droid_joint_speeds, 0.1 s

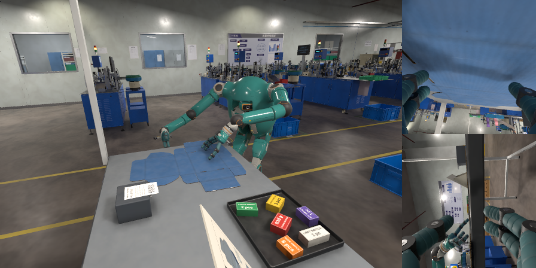R joints 58 44 -14 48 143 -54 77, 711 -263 800, 63 78 0, 0 0 -100, 40, tips 0 -29 146, 12 28 146, -12 28 146. L joints 96 51 -68 70 86 -39 -89, 742 91 828, 52 -49 -71, 63 77 -7, 106, tips 0 62 146, 12 -61 147, -12 -61 147. Torso joints 381. Base. Camera 1604 712 1304, -75 -58 -33, -60 80 -3

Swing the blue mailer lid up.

[0.00, 0.00, 0.00, 0.00, 0.00, 0.00, 0.00, 0.68, 0.000, 0.000, 0.000, 0.000, 0.000, 0.000, 0.000, 0.000, 0.000, 0.00, 0.00, 0.00, 0.00, 0.00, 0.00, 0.00, 0.19, 0.000, 0.000, 0.000, 0.000, 0.000, 0.000, 0.000, 0.000, 0.000, 0.000, 0.000, 0.000, 0.00]
